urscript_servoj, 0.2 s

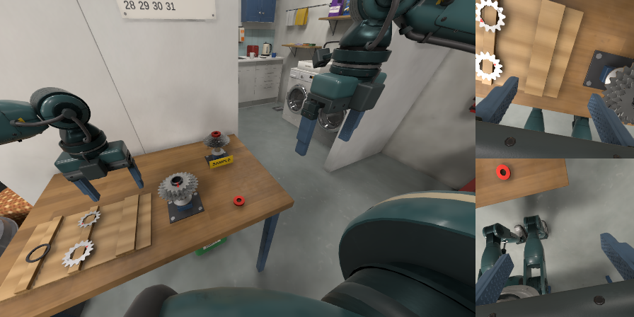R joints 0 113 35 125 -51 102 -134, 279 -309 300, 0 0 -100, 0 -100 0, 110. L joints 105 32 -98 94 -78 89 60, 480 124 158, 0 0 -100, -1 -100 0, 88. Torso joints 326. Base. Camera 107 -37 467, 71 -33 -62, -42 -91 0
servoj([-0.0062, 1.9750, 0.6097, 2.1769, -0.8840, 1.7760, -2.3303]) # right
rq_move(0) # right
servoj([1.8290, 0.5577, -1.7182, 1.6349, -1.3544, 1.5453, 1.0531]) # left
rq_move(51) # left
set_torso([0.326])
set_base([0.000, 0.000, 0.0000])

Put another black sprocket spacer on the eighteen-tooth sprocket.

servoj([-0.0061, 1.9761, 0.6101, 2.1774, -0.8838, 1.7758, -2.3297]) # right
servoj([1.8156, 0.6843, -1.7313, 1.6782, -1.3835, 1.5474, 0.9719]) # left
